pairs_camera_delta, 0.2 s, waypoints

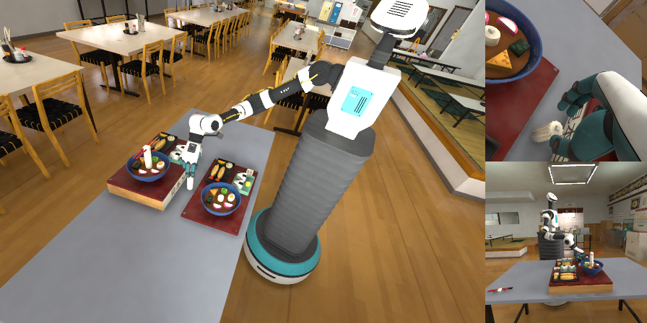R -226 44 1026, -17 75 64, -18 61 -77, 33, tips 15 23 124, 24 71 126, 6 71 126, -10 40 66, -21 39 60. Base. Camera 1602, 17 -75 -64

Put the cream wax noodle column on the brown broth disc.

position x=-12 y=+5 z=+2 rotation rx=-0.3 ry=+3.1 rz=+3.3 grip=+1 thumb thumb_x=+0 thumb_y=-1 thumb_z=+0 index index_x=+0 index_y=-1 index_z=+0 middle middle_x=+0 middle_y=+0 middle_z=+0 ring ring_x=+0 ring_y=+0 ring_z=+0 little little_x=+0 little_y=+0 little_z=+0 | base forward=+0 left=+0 turn_left=+0.0
